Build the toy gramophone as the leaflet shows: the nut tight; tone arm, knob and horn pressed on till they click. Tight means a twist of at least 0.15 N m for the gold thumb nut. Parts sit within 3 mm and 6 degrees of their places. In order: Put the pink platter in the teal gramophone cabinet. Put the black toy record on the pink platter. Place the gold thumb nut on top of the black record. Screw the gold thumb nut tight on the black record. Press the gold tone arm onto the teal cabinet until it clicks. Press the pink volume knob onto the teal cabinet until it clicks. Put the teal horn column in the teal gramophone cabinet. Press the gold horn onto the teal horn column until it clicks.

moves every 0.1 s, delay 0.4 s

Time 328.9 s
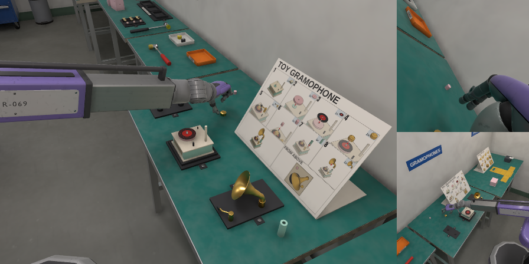C538 R520659496534590526539461584071t515505622i524590623m506591623r492531578l482532570e476616444

R505513502487500516500i500494500
R505513501488500515500t500504500i500495500m500495500
R503514500492501511500t500497500i500499500m501500500
R500512500496500505500t501502500i499494500m500496500r500500498l500500499
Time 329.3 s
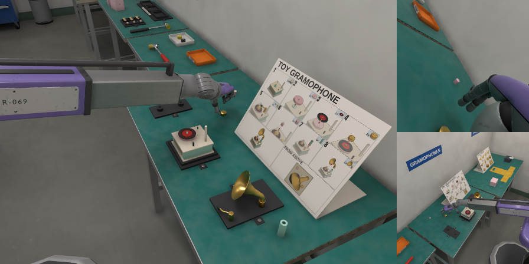C538 R522664497519597515543479588053t515514622i524582623m506583623r492531578l482532570e485613451

R499507499t500497500i500499500m500499500r500501500l500500501
Rt500501500m500498500
R500500499500500500500t500502500i500499500m500499500
Rt501513498i499493500m500493499r500499497l501500498
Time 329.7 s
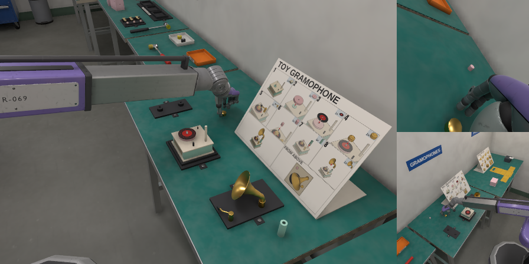C538 R523670497501600501546499589045t515517622i524576623m506578623r492531578l482532570e493614457

Rt502523494i499488498m500488497r500499496l502499496
Rt501516496m500492498r500499496
R499499500t501510498i499491499m500493499r500499496l502499496
Ri499492499r500499496l501499496
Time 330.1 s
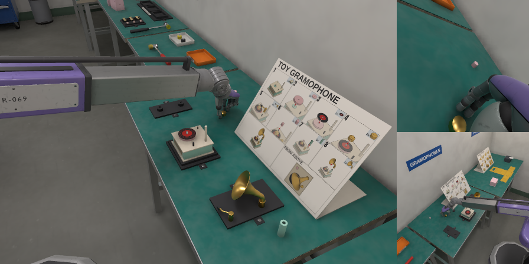C538 R523671497500600500545500589041t515518622i524574623m506575622r492532578l482532570e494614457

Rt501508498i499491499r500499496l501499496
Rt501511496i499490498m500494499r500499496l501499496
Rt501512496r500499496l501500496
Rt501513496i499490498r500499496
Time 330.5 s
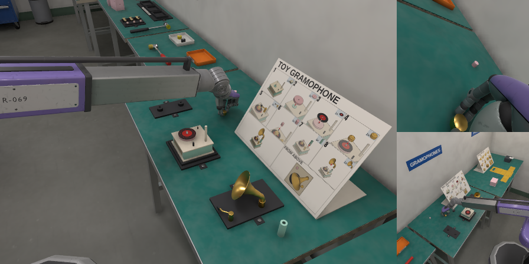C538 R523671498500600500545500589018t516532620i523566622m506565621r492530574l483531565e493614457

Rm500494498r500499496
Ri499490498r500500496l500501498
Rr500500496
hold
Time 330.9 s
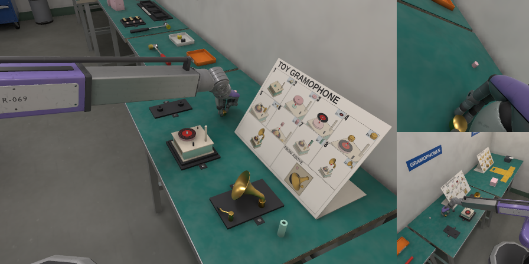C538 R523671498501600500545500589017t516532620i523565623m506564622r492529569l484530560e493614457

hold
R499496499
R499491498
R497483496500496500500
R494477491500490500500t502509497i499493498m499497499r499500498
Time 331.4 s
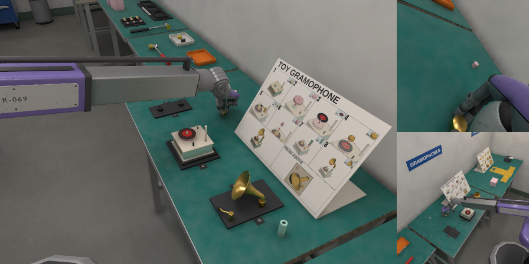C538 R523671498501600500545500589017t516532620i523564623m507564622r492529565l483531557e493614457

R486474478500479500500
R478475464500470500500t502510497
R472478454500463501500t502511496i499491498m500496498
R470480451500460501500t502513495m500495498
